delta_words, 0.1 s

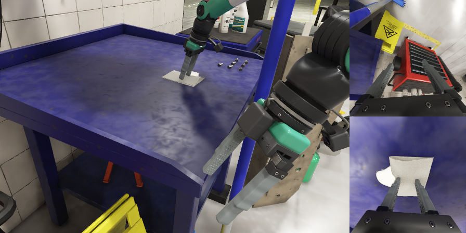R 62 348 906, -22 97 14, -55 -1 -83, 40. L 80 272 257, -48 88 -5, 10 0 -99, 80. Base. Camera 1224, 3 51 86, 100 -6 0

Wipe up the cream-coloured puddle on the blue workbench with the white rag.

R right 23 down 4 away 28 tipaway 1 cw 3 tipleft 1 open 1 L right 1 tipaway 0 B500500500
